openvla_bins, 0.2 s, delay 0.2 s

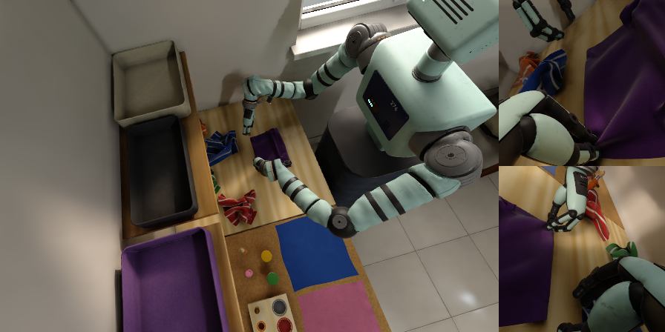R 3 -170 1037, 7 39 92, -35 87 -35, 30, tips 12 18 104, 18 61 105, 3 61 105. L 51 13 1019, 7 39 92, 67 66 -33, 0, tips 12 -31 105, 18 -40 105, 3 -39 106. Base. Camera 955, -7 -40 -92

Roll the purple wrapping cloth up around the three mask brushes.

128 128 128 128 128 128 95 128 128 128 128 128 128 128 128 128 128 127 124 128 128 128 0 128 128 128 128 128 128 128 128 128 128 128 128
